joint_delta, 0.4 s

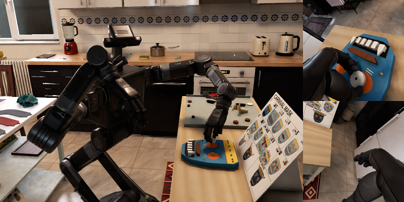R joints 89 67 -29 118 -96 115 -139, 380 -349 292, 0 0 -100, 100 0 0, 96, tips 15 -12 123, 21 106 124, 4 106 125, -13 107 122, -28 104 102. L joints 110 34 -111 85 135 -55 -60, 503 69 64, 0 0 -100, 7 100 0, 31, tips 15 -23 124, 24 -69 125, 7 -69 125, -11 -43 56, -22 -42 51. Torso joints 220. Base. Camera 915 -985 651, -54 77 -34, 82 57 -3

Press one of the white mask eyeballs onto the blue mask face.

L488499500498494507495485t501491499i500504499m500504499r500500500l500500500 B500500500
